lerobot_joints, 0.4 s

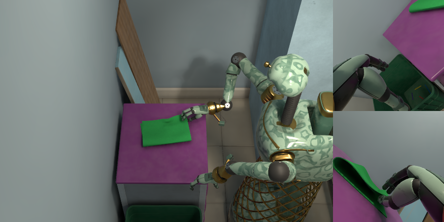R joints 111 56 26 131 -38 69 -47, 449 -178 786, 73 15 -67, 65 13 75, 14, tips 13 26 104, 17 52 105, 3 52 105. L joints 166 30 11 135 77 28 -92, 374 190 827, 0 0 -100, -100 0 0, 81, tips 13 10 103, 18 -89 104, 3 -90 105. Torso joints 512. Camera 472 1036 2456, 3 -60 -80, -100 -2 -2
{"right_j1.pos": 111.5, "right_j2.pos": 56.4, "right_j3.pos": 25.7, "right_j4.pos": 131.0, "right_j5.pos": -37.6, "right_j6.pos": 69.3, "right_j7.pos": -46.8, "right_grip.pos": 17, "right_thumb_x.pos": 12.9, "right_thumb_y.pos": 25.8, "right_thumb_z.pos": 104.2, "right_index_x.pos": 17.5, "right_index_y.pos": 52.2, "right_index_z.pos": 105.2, "right_middle_x.pos": 3.4, "right_middle_y.pos": 52.4, "right_middle_z.pos": 105.0, "left_j1.pos": 166.4, "left_j2.pos": 30.0, "left_j3.pos": 10.9, "left_j4.pos": 135.0, "left_j5.pos": 76.6, "left_j6.pos": 28.0, "left_j7.pos": -92.1, "left_grip.pos": 100, "left_thumb_x.pos": 12.7, "left_thumb_y.pos": 10.3, "left_thumb_z.pos": 103.3, "left_index_x.pos": 17.8, "left_index_y.pos": -89.0, "left_index_z.pos": 104.3, "left_middle_x.pos": 3.5, "left_middle_y.pos": -89.5, "left_middle_z.pos": 105.3, "t1.pos": 512.2}

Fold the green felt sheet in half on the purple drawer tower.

{"right_j1.pos": 111.6, "right_j2.pos": 57.0, "right_j3.pos": 25.4, "right_j4.pos": 131.8, "right_j5.pos": -37.7, "right_j6.pos": 69.7, "right_j7.pos": -46.9, "right_grip.pos": 3, "right_thumb_x.pos": 13.0, "right_thumb_y.pos": 30.8, "right_thumb_z.pos": 104.2, "right_index_x.pos": 17.5, "right_index_y.pos": 44.6, "right_index_z.pos": 105.3, "right_middle_x.pos": 3.4, "right_middle_y.pos": 44.8, "right_middle_z.pos": 105.1, "left_j1.pos": 166.4, "left_j2.pos": 30.0, "left_j3.pos": 10.9, "left_j4.pos": 135.0, "left_j5.pos": 76.6, "left_j6.pos": 28.0, "left_j7.pos": -92.1, "left_grip.pos": 100, "left_thumb_x.pos": 12.7, "left_thumb_y.pos": 10.3, "left_thumb_z.pos": 103.3, "left_index_x.pos": 17.8, "left_index_y.pos": -89.0, "left_index_z.pos": 104.3, "left_middle_x.pos": 3.5, "left_middle_y.pos": -89.5, "left_middle_z.pos": 105.3, "t1.pos": 512.2}
